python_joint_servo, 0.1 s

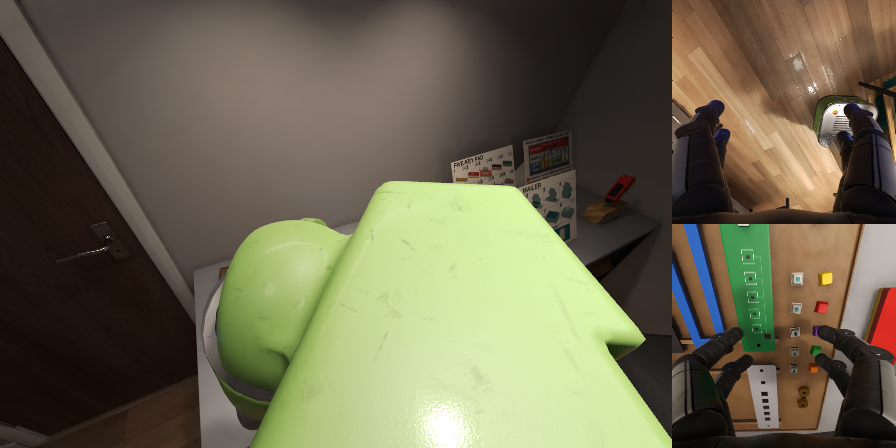R joints 80 -22 67 66 122 147 -70, 150 -567 77, 1 2 -100, -36 93 1, 81, tips 18 -52 146, 18 44 145, -18 45 146, -18 -47 146. L joints 43 20 44 54 106 164 153, 455 547 160, 0 0 -100, 0 -100 0, 126, tips 18 74 147, 18 -74 147, -18 -74 147, -18 74 147. Torso joints 714. Base. Head -85 40. Camera 39 -84 771, 7 -77 -64, -100 -9 0
right.servo_j([1.397, -0.382, 1.172, 1.152, 2.125, 2.560, -1.218])
right.gripper.move(0.081)
right.move_thumb(0.018, -0.052, 0.146)
right.move_index(0.018, 0.044, 0.145)
right.move_middle(-0.018, 0.045, 0.146)
right.move_ring(-0.018, -0.047, 0.146)
left.servo_j([0.751, 0.356, 0.762, 0.940, 1.851, 2.857, 2.670])
left.gripper.move(0.126)
left.move_thumb(0.018, 0.074, 0.147)
left.move_index(0.018, -0.074, 0.147)
left.move_middle(-0.018, -0.074, 0.147)
left.move_ring(-0.018, 0.074, 0.147)
torso.move(0.714)
base.move(0.000, 0.000, 0.000)
head.move(-1.484, 0.693)

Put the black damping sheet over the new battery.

right.servo_j([1.429, -0.104, 1.026, 0.993, 2.186, 2.472, -1.180])
right.gripper.move(0.065)
right.move_thumb(0.018, -0.045, 0.146)
right.move_index(0.018, 0.036, 0.135)
right.move_middle(-0.018, 0.036, 0.136)
right.move_ring(-0.018, -0.038, 0.138)
left.servo_j([0.750, 0.354, 0.762, 0.942, 1.851, 2.856, 2.671])
